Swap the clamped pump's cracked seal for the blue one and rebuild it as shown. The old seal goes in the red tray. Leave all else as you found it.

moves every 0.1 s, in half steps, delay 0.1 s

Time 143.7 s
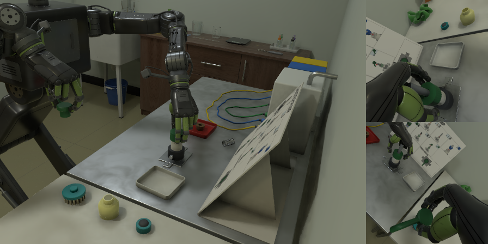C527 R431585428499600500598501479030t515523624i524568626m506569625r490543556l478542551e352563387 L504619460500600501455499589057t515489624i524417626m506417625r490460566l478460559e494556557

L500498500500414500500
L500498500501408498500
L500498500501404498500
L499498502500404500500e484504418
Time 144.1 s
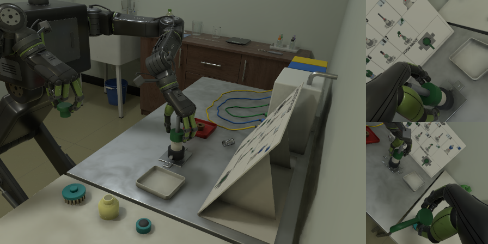C527 R431585428499600500598501479030t515523624i524568626m506569625r490543556l478542551e351563387 L504619459500600500413500549057t515489624i524417626m506417625r490460566l478460559e492558545

L499500504500404500500
Rt501518496 L499498504503404499500e471502414
L497498503502404501500
L497496503502404501500e459510416
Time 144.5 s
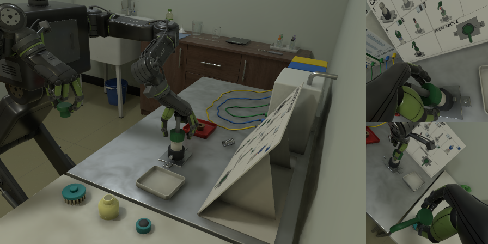C527 R431585428499600500598501479030t515523624i524568626m506569625r490543556l478542551e352563387 L504619459500600499402500479057t515489624i524417626m506417625r490460566l478460559e486560528

L497500503502406501500
L499500504500420500500
L497500503500442500500
L497498503502466501500
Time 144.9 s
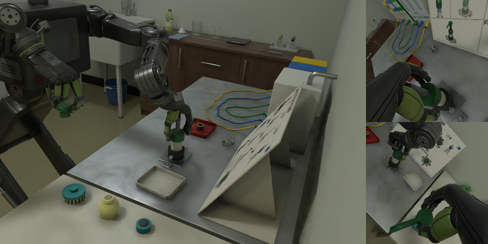C527 R431585428499600500598501479031t515523624i524568626m506569625r490543556l478542551e352563387 L504619459500600500435500424057t515489624i524417626m506417625r490460566l478460559e478563515

hold
hold
hold
Lt500495500i500505500m500505500
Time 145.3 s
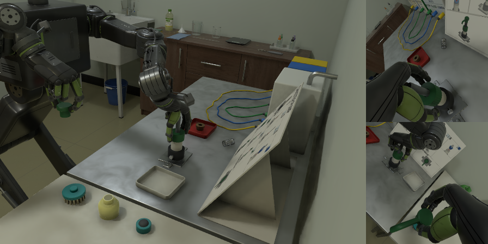C527 R431585428499600500598501479031t515523624i524568626m506569625r490543556l478542551e352563387 L504619459500600501443500418057t515489624i524417626m506417625r490460566l478460559e476564513

hold
Lt500495500i500505500m500505500
Lt500496500i500506500m500505500
Lt500496500i500506500m500505500
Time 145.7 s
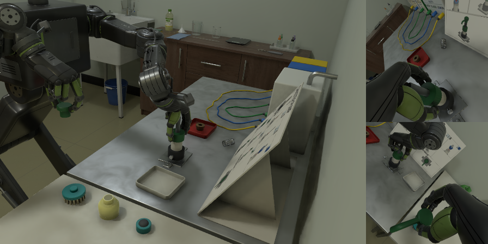C527 R431585428499600500598501479031t515523624i524568626m506569625r490543556l478542551e352563387 L504619459500600501443500418045t515484624i524424626m506424625r490460566l478460559e476563513

Lt500496500i500506500m500505500
Lt500496500i499501500m501500500
Lt500493499i499505499m500503499r500500499
Lt501484497i499509498m500508498r500500497l501500498
Lt502477495i499513497m499512497
Lr500500497l501500497
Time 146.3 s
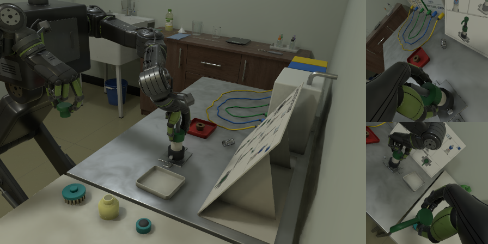C527 R431585428499600500598501479031t515523624i524568626m506569625r490543556l478542551e352563387 L504619459500600501443500418039t515480624i524427626m506426625r490460564l479460558e476563513

Lt502477494i498514497m500512496r500500497
Ll501500498
Rt500518496i499490497m501492498 Lm500512496r500500497l500500498
hold
L499498502498508499500r500499497l500500498
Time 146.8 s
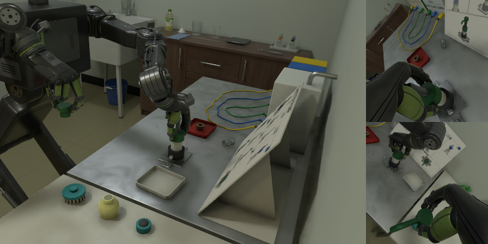C527 R431585428499600500598501479031t514523625i524567625m506569625r490543556l478542551e352563387 L504619459500600501443500418038t515480624i524428626m506427625r490460560l479460555e476563513

L499498502498522499500
L499498502500542500500r500499498l500499498
L499498502500562500500e531482545
Re502502501 L499498502500574500500
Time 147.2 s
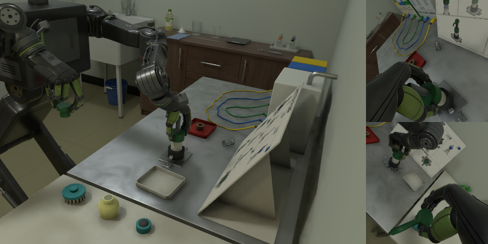C527 R431585428499600500598501479031t514523625i524567625m507569625r490543556l478542551e352564387 L504619459500600500425500434038t516480624i524427626m506427625r490459558l478460553e482561520

Rt503518495 L499498502500578500500t501477494r500499498l500499499
L499498502500578500500
L499498504499576502500
L499498504499576502500
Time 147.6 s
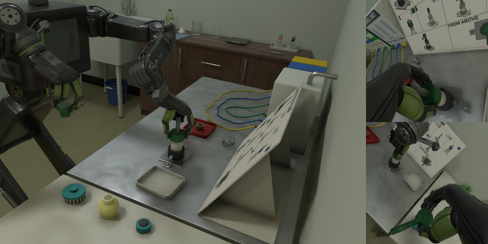C527 R431585428499600500598501479030t515523624i524567625m507569625r490543556l478542551e352563387 L504619459500600501401500487038t515480624i524428626m506427625r490458556l478459551e489558533

L499498504498576499500e521492567
L499498504498576499500
L499498504500576500500
L499498504499576502500e509494558
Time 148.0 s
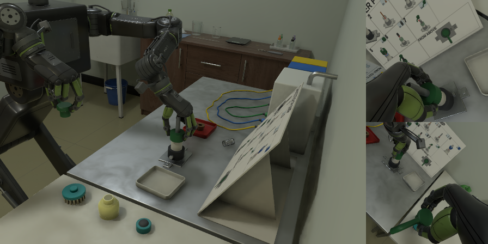C527 R431585428499600500598501479030t515523624i524567625m507569625r490543556l478542551e351563387 L504619459501600500410500544038t515480624i524428626m506427625r490458556l478459551e493557548

L499498504499578502500
L499496504500576500500
L501496504499574502500
L501496504499572502500
